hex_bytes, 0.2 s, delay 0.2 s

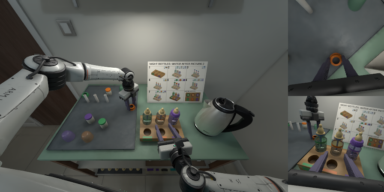R 105 485 260, -13 42 90, 99 0 14, 63. L -91 531 443, 0 100 0, 60 0 80, 46. Base. Head 12 44. Camera 557, 0 69 72, 100 0 0

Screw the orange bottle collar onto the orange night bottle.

8347FF8718008008008197D78056EB800800800AC6800800800800800
